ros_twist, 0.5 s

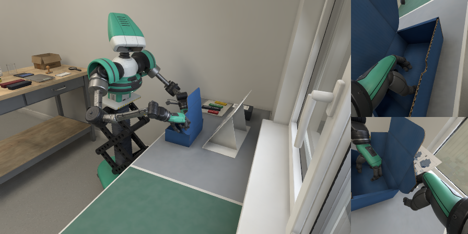R 596 -213 140, 16 32 -94, 63 70 34, 26, tips 15 28 124, 23 70 126, 6 67 125, -9 40 65, -21 39 59. L 525 -19 17, 1 1 -100, -76 65 0, 52, tips 14 -13 124, 24 -80 125, 6 -80 125, -10 -40 66, -21 -39 60. Base. Camera 1042 -1139 710, -42 80 -44, 88 48 3

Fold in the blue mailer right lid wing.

right_twist: {linear: {x: -0.046, y: 0.089, z: -0.012}, angular: {x: 0.33, y: -0.47, z: -0.45}}
right_gripper: {position: 0.030}
right_thumb: {thumb_x: -0.001, thumb_y: -0.006, thumb_z: 0.002}
right_index: {index_x: 0.003, index_y: 0.004, index_z: 0.001}
right_middle: {middle_x: 0.000, middle_y: 0.003, middle_z: 0.003}
right_ring: {ring_x: -0.002, ring_y: 0.000, ring_z: 0.003}
right_little: {little_x: 0.000, little_y: 0.000, little_z: 0.000}
left_twist: {linear: {x: 0.000, y: 0.000, z: 0.000}, angular: {x: 0.00, y: 0.00, z: 0.00}}
left_gripper: {position: 0.054}
left_thumb: {thumb_x: 0.000, thumb_y: 0.000, thumb_z: 0.000}
left_index: {index_x: 0.000, index_y: 0.000, index_z: 0.000}
left_middle: {middle_x: 0.000, middle_y: 0.000, middle_z: 0.000}
left_ring: {ring_x: 0.000, ring_y: 0.000, ring_z: 0.000}
left_little: {little_x: 0.000, little_y: 0.000, little_z: 0.000}
cmd_vel: {linear: {x: 0.000, y: -0.001}, angular: {z: 0.000}}
